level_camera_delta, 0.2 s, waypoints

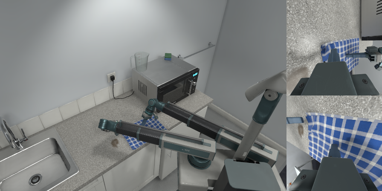R -11 1179 1059, -40 85 -34, 67 52 52, 0. L -156 1146 1037, 46 71 53, 60 -69 41, 0. Camera 2107, 0 62 78, 100 0 0

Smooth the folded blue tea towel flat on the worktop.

R500501500500500499500 L501498504501500500500
